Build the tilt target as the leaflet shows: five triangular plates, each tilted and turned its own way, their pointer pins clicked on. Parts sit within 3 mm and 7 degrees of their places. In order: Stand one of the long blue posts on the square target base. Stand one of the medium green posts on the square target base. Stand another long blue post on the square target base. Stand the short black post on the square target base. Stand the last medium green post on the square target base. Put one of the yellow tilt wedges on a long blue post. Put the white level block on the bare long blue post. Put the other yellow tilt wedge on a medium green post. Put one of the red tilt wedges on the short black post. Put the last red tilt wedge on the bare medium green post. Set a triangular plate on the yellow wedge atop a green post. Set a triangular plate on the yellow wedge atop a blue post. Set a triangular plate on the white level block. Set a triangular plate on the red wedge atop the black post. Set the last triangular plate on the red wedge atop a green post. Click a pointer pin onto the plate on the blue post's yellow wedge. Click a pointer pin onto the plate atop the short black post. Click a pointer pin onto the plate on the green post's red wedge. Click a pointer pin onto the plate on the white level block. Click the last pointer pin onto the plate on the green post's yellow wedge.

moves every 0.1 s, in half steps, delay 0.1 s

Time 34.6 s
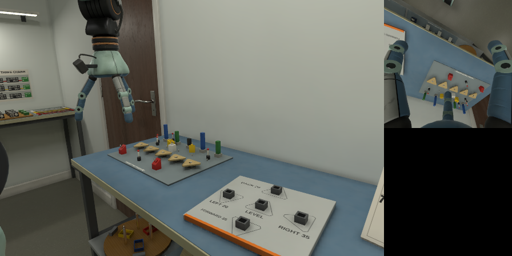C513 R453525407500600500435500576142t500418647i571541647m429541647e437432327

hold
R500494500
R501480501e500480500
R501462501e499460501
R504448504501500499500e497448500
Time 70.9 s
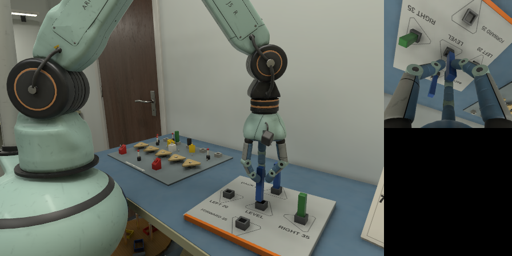C513 R542562387501600502426499567013t500486647i513508647m488509648e486433390

hold
hold
R503500500501502499500
R506500500501502496500
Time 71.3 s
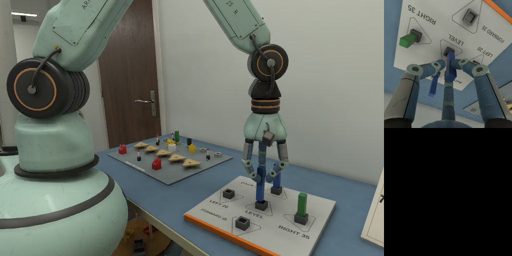C513 R542562387501600502425499567013t500486647i513508647m488509648e486433389

hold
hold
hold
R500500500501500499500
R501502499
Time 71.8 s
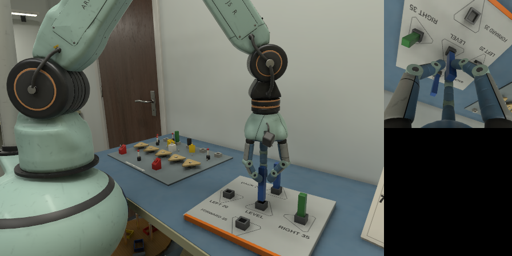C513 R543562387503600503426500567013t500486647i513508647m488509648e485433389

R501508499
R500514500
R500518500
R500520500
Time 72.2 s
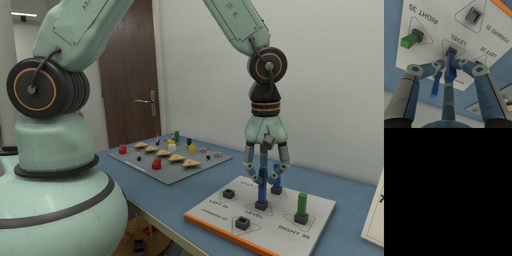C513 R543564387503600503426500567013t500486647i513508647m488509648e486433389

R500518500
R499512499
R499506499
hold
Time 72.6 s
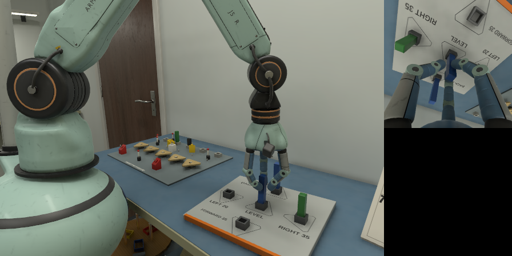C513 R543567387503600503426500567013t500486647i513508647m488509648e489435389

R500502500
hold
Ri498498500m502497499
Ri499499500m501499500
Rt500499500i501501500m499501500
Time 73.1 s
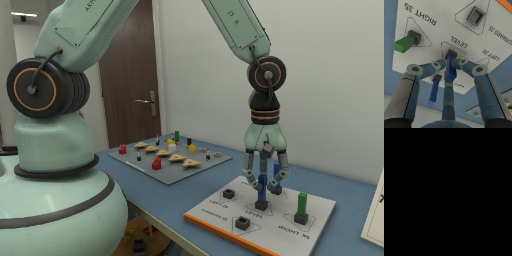C513 R543567387503600503426500567013t500486647i513508647m488509649e489435389

Rt500496500i502503499m498503500
Rt500494500i504504499m496504499
Rt500488500i511507499m488507498
Ri508504500m491504499
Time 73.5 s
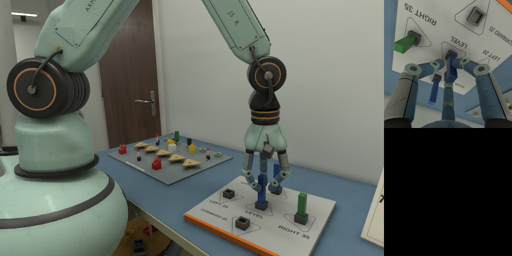C513 R543567387503600503426500567020t500483647i515510647m485510649e489435389

Rt500494500i505502500m494502499
R500498500
R500488500
R501472501m500499500
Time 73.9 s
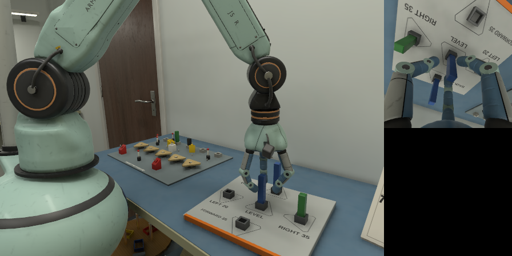C513 R543567387503600503426500567038t500474647i523513647m477514647e489435389

R499458510
R493450521
R483458548
R472472577500502500500
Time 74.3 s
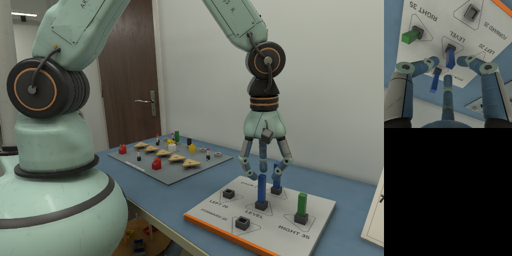C513 R542559389504600503426500567037t500474647i523513647m477513647e483431390

R465488592499502501500
R461498596
R462504598
R462506595501502501500
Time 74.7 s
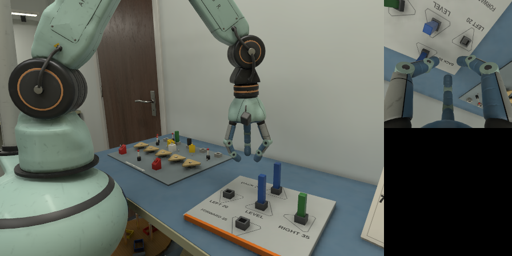C513 R535555408503600502427501568037t500474647i523513647m477513647e477427398

R462508598
R464506599500502503500
R464504599
R462502598
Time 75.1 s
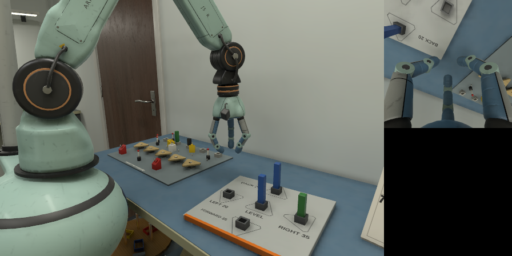C513 R527557429503600501428501569037t500474647i523513647m477513647e474428407

R462500598501502501500
R464500599
R467500599501502501500
R467502596
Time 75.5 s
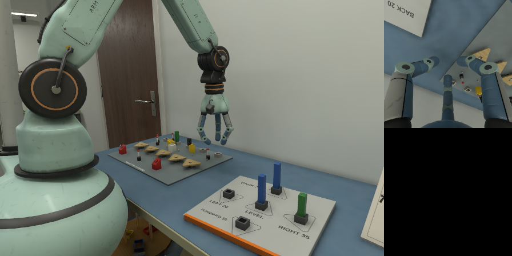C513 R519557450502600501428501570037t500474647i523513647m477513647e471429417

R465504595
R464504594500502503500
R464504599
R465504601
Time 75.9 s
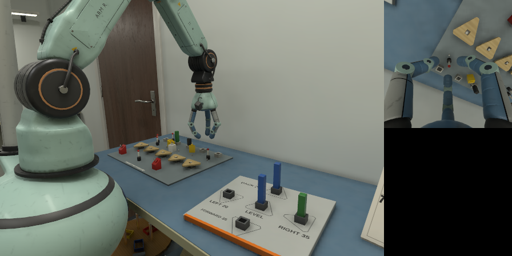C513 R512558471501600500429500571037t500474647i523513647m477513647e469433427

R467502602
R467502602501502501500
R465506598
R464512596500502500500
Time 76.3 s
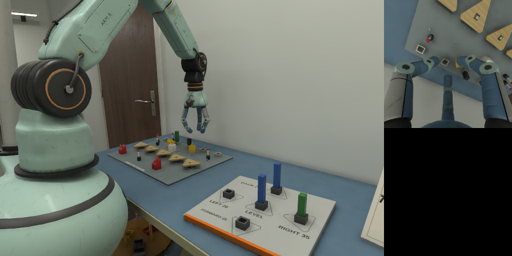C513 R505558493501600500430500571037t500474647i523513647m477513647e467439438

R468522586
R472534577501500501500
R482538550501500501500
R492536523
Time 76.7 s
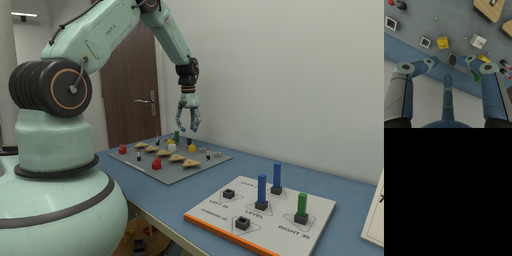C513 R498563513500600499430501572037t500474647i523513647m477513647e465449450

R499522504
R500508500
hold
hold
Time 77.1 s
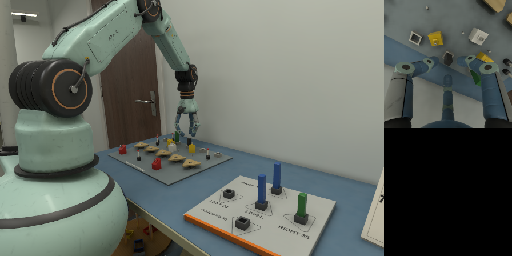C513 R497568515500600500431500572037t500474647i523513647m477513647e465453453

R500506500
R501514499
R501524499
R501530499
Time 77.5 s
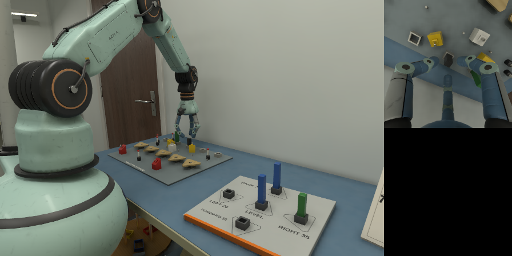C513 R497570515500600500431500572037t500474647i523513647m477513647e466454454

R500526500
R500520503
R501512501
R500504500
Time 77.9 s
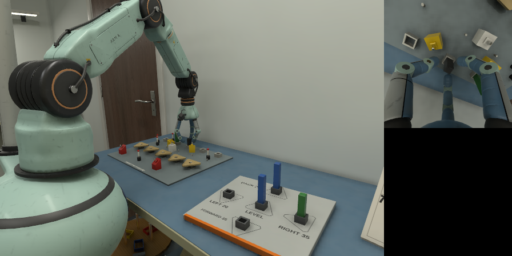C513 R497575516500600500431500572037t500474647i523513647m477513647e467457455

hold
hold
Rt500510500i492495500m508495500
Rt500513500i491495501m510495501
Ri490494500m510494500
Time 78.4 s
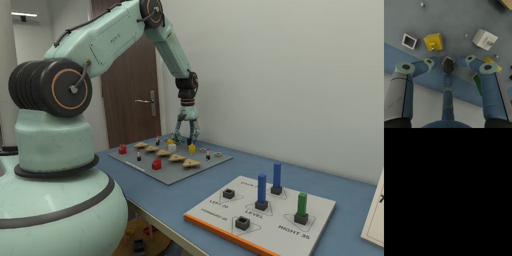C513 R497575516500600500431500572034t500476647i522513647m478512647e467457456

Ri492496499m508496499
Ri495497499m505497499
Ri494497498m506497498
Ri491496497m509496497
